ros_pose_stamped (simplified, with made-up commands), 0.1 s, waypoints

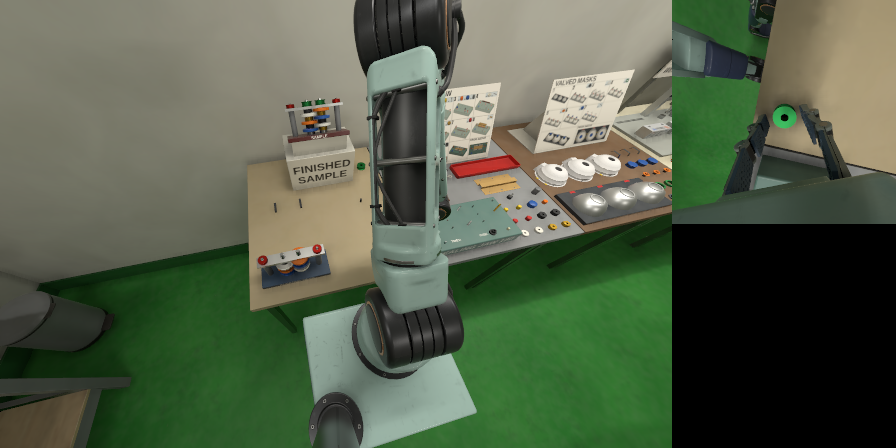R 254 -173 25, -1 1 -100, 86 51 -1, 56. Base. Camera -11 119 707, 54 -13 -83, -23 -97 0
pose: {position: {x: 0.2537, y: -0.1727, z: 0.0245}, orientation: {x: -0.497, y: -0.868, z: 0.000, w: 0.006}}
gripper: {position: 0.0559}
base: {forward: 0.0000, left: 0.0000, turn_left: 0.000}

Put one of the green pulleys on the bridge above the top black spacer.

pose: {position: {x: 0.2535, y: -0.1727, z: 0.0247}, orientation: {x: -0.500, y: -0.866, z: 0.000, w: 0.004}}
gripper: {position: 0.0259}
base: {forward: 0.0001, left: 0.0002, turn_left: 0.000}
